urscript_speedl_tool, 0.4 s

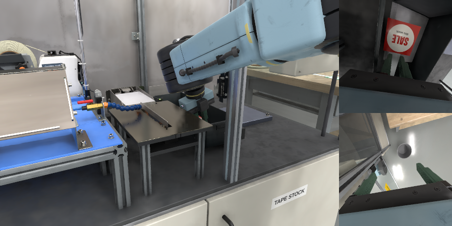R 742 48 870, 0 100 0, 89 0 45, 110. L 111 336 836, 23 95 19, 85 -29 44, 20. Camera 402, 0 33 94, 100 1 0

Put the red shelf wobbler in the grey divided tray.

speedl(in_tool([0.000, 0.000, 0.000, 0.00, 0.00, 0.00]), a=5) # right
rq_move(0) # right
speedl(in_tool([-0.002, -0.005, 0.018, 0.00, 0.00, 0.00]), a=5) # left
rq_move(215) # left
